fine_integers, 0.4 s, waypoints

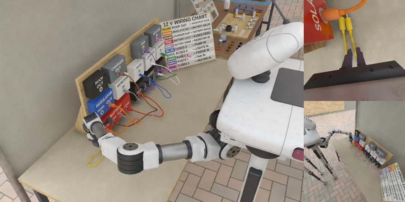R 807 41 34, 2 -21 -98, -100 -9 0, 13. Base. Camera 116 751 1051, 39 -69 -61, -88 -46 -4
80687,4122,3432,22122,-20168,2332,1338,0,0,0

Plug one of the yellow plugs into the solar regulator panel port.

80700,4095,1462,22121,-20173,2335,1338,-6,-1,-1
